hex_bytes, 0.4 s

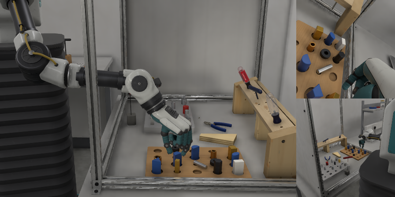R 78 451 879, 0 100 1, 95 0 -31, 12, tips 15 28 124, 15 66 125, 6 43 74, -9 41 66, -21 39 59. Base. Camera 1315, 0 32 95, 100 1 0

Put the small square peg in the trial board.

7FA7FF8378007FA811DF9800800800800800800800800800800800800800800800800800800
